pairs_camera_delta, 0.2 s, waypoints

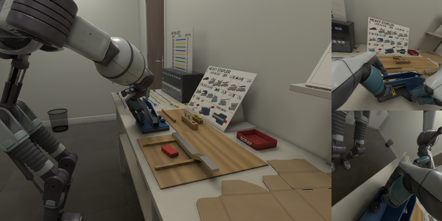R -137 34 1040, 21 88 43, -59 -24 77, 11, tips 21 34 153, 24 77 155, 9 54 93. L -137 -67 1164, 21 88 -43, -95 9 -29, 17, tips 21 -32 153, 23 -84 154, 9 -55 93. Camera 385, 0 -96 -30

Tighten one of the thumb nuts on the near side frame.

R: position x=+0 y=+0 z=+0 grip=-11 thumb thumb_x=+3 thumb_y=+28 thumb_z=-9 index index_x=+4 index_y=-25 index_z=-11 middle middle_x=+0 middle_y=-1 middle_z=-4 | L: position x=+0 y=+0 z=+0 grip=+1 thumb thumb_x=+0 thumb_y=+0 thumb_z=+0 index index_x=+0 index_y=+0 index_z=+0 middle middle_x=+0 middle_y=+0 middle_z=+0
